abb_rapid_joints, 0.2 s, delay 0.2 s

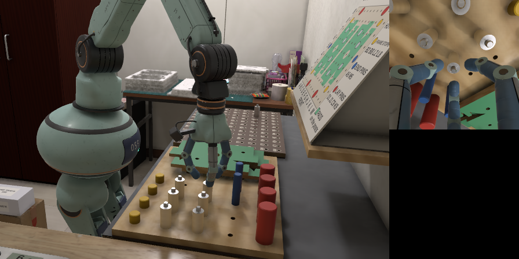R joints 41 37 96 4 44 -152, 404 -347 961, 0 0 -100, -31 95 0, 36, tips 0 -26 146, 23 13 146, -23 13 146. Torso joints 320. Base. Camera 500 -1054 1311, -17 93 -32, 98 19 3
MoveAbsJ [40.5,36.5,95.9,4.0,44.4,-151.5], vmax, fine, tool0;
g_MoveTo 36.4;
Set_thumb [0.0,-26.2,146.2];
Set_index [23.0,12.9,146.1];
Set_middle [-22.7,13.0,146.3];
Set_torso [320.2];
Set_base [0.0,0.0,0.0];

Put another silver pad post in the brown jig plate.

MoveAbsJ [40.5,38.7,96.2,4.2,41.9,-151.7], vmax, fine, tool0;
g_MoveTo 36.3;
Set_thumb [0.0,-26.5,145.9];
Set_index [23.1,12.9,146.1];
Set_middle [-23.0,13.7,146.3];
